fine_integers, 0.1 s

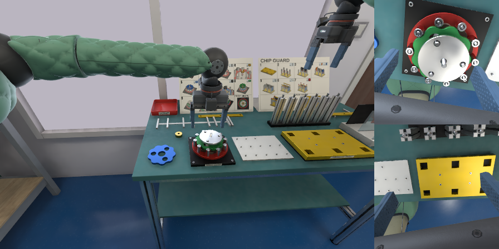R 613 -643 298, 0 0 -100, 0 -100 0, 110. L 590 -207 120, 0 0 -100, -22 -98 0, 96. Base. Camera 146 -27 425, 82 -19 -54, -23 -97 0
61262,-64343,29845,-31401,0,26,11000,59031,-20669,12003,-31185,3464,-47,9627,0,0,0

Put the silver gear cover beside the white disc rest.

61324,-64296,29832,-31401,-3,36,11000,57704,-21683,10243,-31005,4683,105,9627,12,-14,-5
